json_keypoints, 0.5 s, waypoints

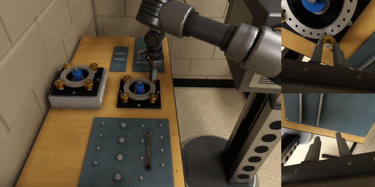R 409 -383 159, 0 0 -100, 50 -87 0, 36. L 421 -98 57, 0 0 -100, 37 -93 0, 23. Base. Camera 399 752 727, 7 -73 -68, -100 -10 0
{"right": {"points": [409.4, -383.4, 279.5, 395.6, -358.7, 159.6, 423.2, -406.9, 159.3]}, "left": {"points": [420.5, -97.8, 177.2, 428.6, -118.3, 57.2, 412.6, -78.0, 57.1]}, "base": [0.0, 0.0, 0.000]}

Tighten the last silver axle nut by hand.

{"right": {"points": [409.4, -383.3, 279.4, 395.6, -358.6, 159.5, 423.2, -406.8, 159.3]}, "left": {"points": [419.4, -97.8, 177.2, 436.7, -109.5, 57.3, 402.7, -86.4, 57.2]}}
